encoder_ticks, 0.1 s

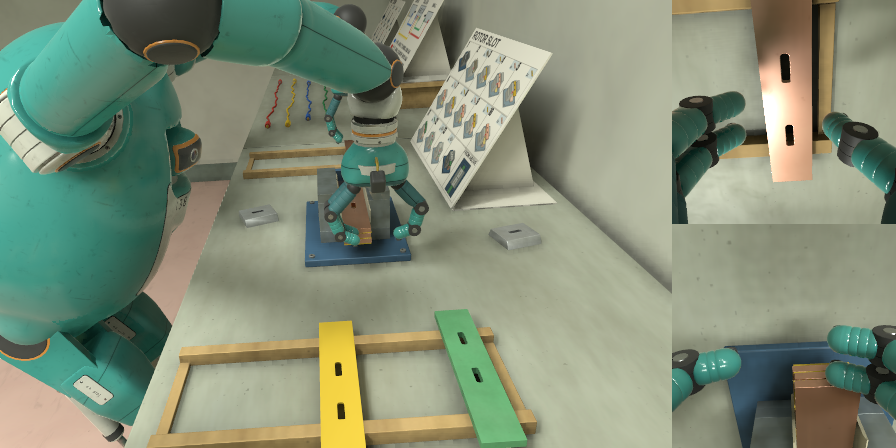R joints -38 136 58 110 -68 68 54, 445 -273 49, 0 0 -100, -99 11 0, 48, tips 0 -34 130, 12 32 131, -12 32 131. L joints 110 72 -76 106 -81 88 46, 499 208 68, 0 0 -100, 97 -23 0, 49, tips 0 33 146, 12 -32 146, -12 -33 147. Torso joints 402. Base. Camera 305 -941 401, 11 90 -43, 99 -15 -5
1621,3594,2708,3299,1269,2823,2664,48,0,-34,130,12,32,131,-12,32,131,3297,2865,1184,3253,1129,3046,2568,49,0,33,146,12,-32,146,-12,-33,147,402,0,0,2048

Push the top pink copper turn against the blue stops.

1621,3594,2708,3298,1269,2824,2666,49,0,-34,130,12,33,131,-12,32,131,3287,2881,1180,3248,1126,3042,2605,49,0,34,146,12,-32,146,-12,-33,147,402,0,0,2048
